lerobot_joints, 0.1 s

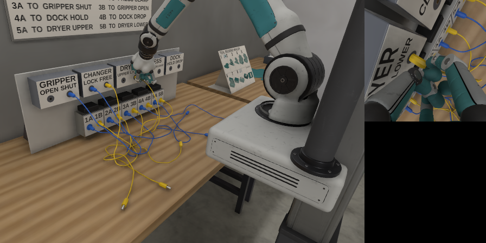R joints 7 36 99 138 -18 61, 730 -134 230, 49 -27 -83, -71 44 -56, 29, tips 0 29 99, 10 2 145, 16 22 108, -2 11 145, 15 4 119. Torso joints 784. Base. Camera -81 675 593, 51 -74 -45, -80 -60 9
{"j1.pos": 7.0, "j2.pos": 35.8, "j3.pos": 98.9, "j4.pos": 138.0, "j5.pos": -18.0, "j6.pos": 61.3, "grip.pos": 18, "thumb_x.pos": 0.0, "thumb_y.pos": 28.6, "thumb_z.pos": 98.8, "index_x.pos": 10.1, "index_y.pos": 1.5, "index_z.pos": 144.6, "middle_x.pos": 15.7, "middle_y.pos": 22.1, "middle_z.pos": 108.1, "ring_x.pos": -2.4, "ring_y.pos": 11.0, "ring_z.pos": 144.8, "little_x.pos": 14.6, "little_y.pos": 4.3, "little_z.pos": 118.9, "t1.pos": 784.1, "forward.pos": 0.0, "left.pos": 0.0, "turn_left.pos": 0.0}

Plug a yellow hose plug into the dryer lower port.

{"j1.pos": 7.2, "j2.pos": 35.2, "j3.pos": 100.2, "j4.pos": 135.3, "j5.pos": -16.5, "j6.pos": 63.9, "grip.pos": 16, "thumb_x.pos": 0.0, "thumb_y.pos": 27.9, "thumb_z.pos": 100.4, "index_x.pos": -10.2, "index_y.pos": 0.7, "index_z.pos": 132.6, "middle_x.pos": 15.6, "middle_y.pos": 22.2, "middle_z.pos": 108.2, "ring_x.pos": 3.7, "ring_y.pos": -7.2, "ring_z.pos": 133.5, "little_x.pos": 16.0, "little_y.pos": 5.6, "little_z.pos": 117.0, "t1.pos": 784.1, "forward.pos": 0.1, "left.pos": 0.0, "turn_left.pos": 0.0}
